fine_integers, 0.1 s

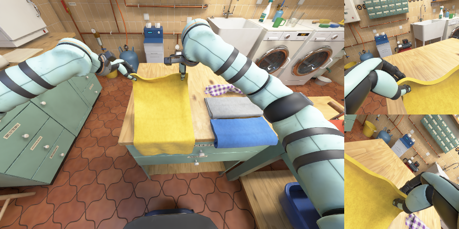R 653 -72 970, 7 0 -100, 100 0 7, 1, tips 14 34 103, 17 48 105, 4 47 104. L 652 126 972, 8 -59 -81, -100 -5 -6, 0, tips 13 -33 104, 18 -46 104, 3 -42 105. Base. Head -3 34. Camera 222 -4 1241, 64 -4 -77, -5 -100 1
65350,-7236,97031,21833,21900,788,55,1353,3436,10336,1673,4793,10474,376,4711,10442,65237,12640,97224,19103,-18608,6829,0,1342,-3257,10369,1794,-4608,10418,308,-4226,10530,0,0,0,-521,6001

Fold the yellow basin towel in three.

67233,-7246,94620,21743,21801,907,0,1421,4766,9799,1661,3800,10083,389,4363,10290,67300,12577,94815,19196,-18590,6994,0,1482,-4836,9705,1672,-3756,10100,410,-3599,10241,20,-2,1,-524,6018
